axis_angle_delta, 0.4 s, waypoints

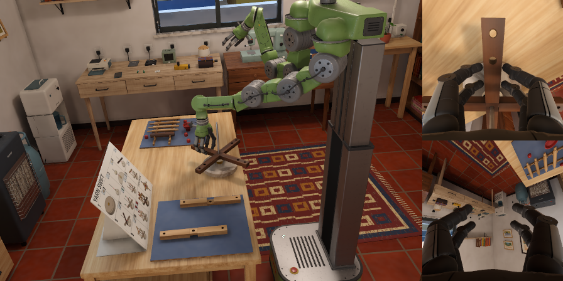R 364 -654 466, 54 -47 -69, 66 75 0, 70, tips 18 -43 147, 18 43 146, -18 43 146, -18 -43 147. L 555 -134 82, -3 2 -100, -66 -75 0, 34, tips 19 24 146, 18 -25 146, -18 -25 146, -18 25 147. Base. Camera 538 1445 1032, -1 -87 -50, -100 5 -7

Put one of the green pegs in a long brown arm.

right position: 0.0 0.0 0.0; rotation: -0.96 0.27 0.06 0.1; gripper: 7.0; thumb: 0.0 0.1 0.0; index: 0.0 0.0 0.0; middle: 0.0 0.0 0.0; ring: 0.0 0.0 0.0
left position: 0.0 -0.1 2.2; rotation: -0.55 -0.32 0.77 0.6; gripper: 3.6; thumb: 0.0 0.2 0.0; index: 0.0 -0.1 0.0; middle: 0.0 0.0 0.0; ring: 0.0 0.1 0.0
base: 0.0 0.0 0.0
